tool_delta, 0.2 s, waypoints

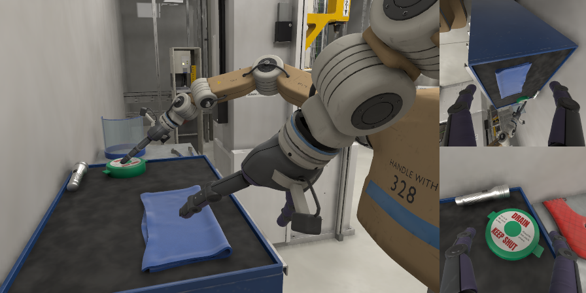R -286 290 970, -77 64 5, 7 0 100, 126, tips 0 -75 146, 0 74 147. L 25 205 386, -41 78 48, -91 -28 -32, 126, tips 0 74 146, 0 -74 146. Camera 355, 0 27 96, 100 1 0

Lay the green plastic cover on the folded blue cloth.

R498500506t500500501i500500500 L500500500t500501500i500500500
